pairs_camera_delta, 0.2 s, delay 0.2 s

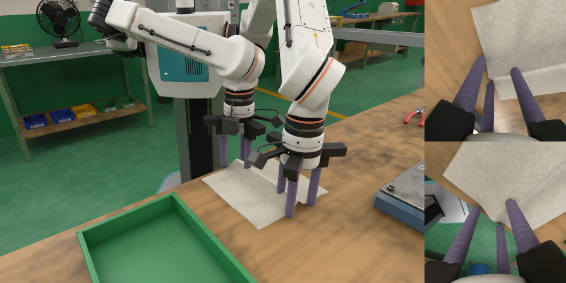R 63 51 689, 3 89 46, 54 37 -75, 56. L 161 118 553, 3 89 46, -54 -38 75, 53. Camera 1198, -3 -89 -46

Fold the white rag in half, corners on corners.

R: position x=+3 y=+4 z=-3 rotation rx=+0.1 ry=+0.0 rz=+0.0 grip=-21 | L: position x=-1 y=+0 z=+3 rotation rx=+0.2 ry=-0.1 rz=+0.1 grip=-18
